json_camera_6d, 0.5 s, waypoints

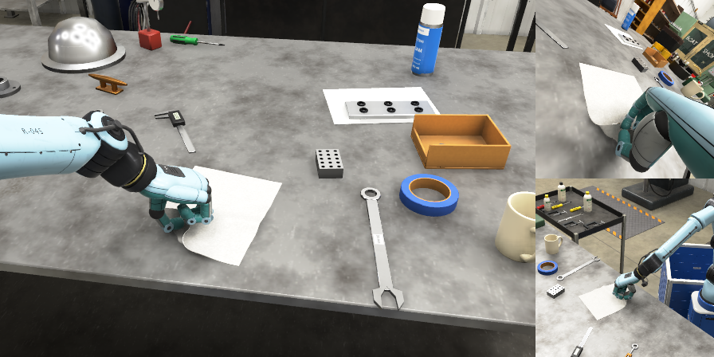R -150 88 916, 3 81 59, 86 -32 39, 0, tips 21 44 128, 23 61 131, 7 52 88, -12 48 79, -26 47 71. Camera 1500, 0 -82 -58
{"arm": {"position": [-0.150, 0.088, 0.916], "rotation": [-0.507, -0.493, 0.707, 0.862, -0.319, 0.395], "gripper": 0.000, "thumb": [0.021, 0.044, 0.128], "index": [0.023, 0.061, 0.131], "middle": [0.007, 0.052, 0.088], "ring": [-0.012, 0.048, 0.079], "little": [-0.026, 0.047, 0.071]}}

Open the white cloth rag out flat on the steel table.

{"arm": {"position": [-0.150, 0.073, 0.905], "rotation": [-0.507, -0.494, 0.707, 0.862, -0.320, 0.394], "gripper": 0.000, "thumb": [0.024, 0.064, 0.116], "index": [0.027, 0.042, 0.116], "middle": [0.007, 0.052, 0.083], "ring": [-0.012, 0.048, 0.074], "little": [-0.024, 0.047, 0.067]}}
